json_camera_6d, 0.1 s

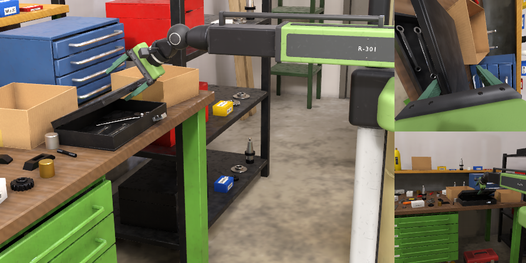R -237 -147 1884, -73 48 48, -57 -82 -4, 89. Camera 606, -3 -95 -32
{"arm": {"position": [-0.237, -0.147, 1.884], "rotation": [-0.379, 0.302, -0.875, -0.570, -0.821, -0.037], "gripper": 0.089}}

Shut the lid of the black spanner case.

{"arm": {"position": [-0.214, -0.116, 1.885], "rotation": [-0.379, 0.304, -0.874, -0.681, -0.731, 0.041], "gripper": 0.101}}
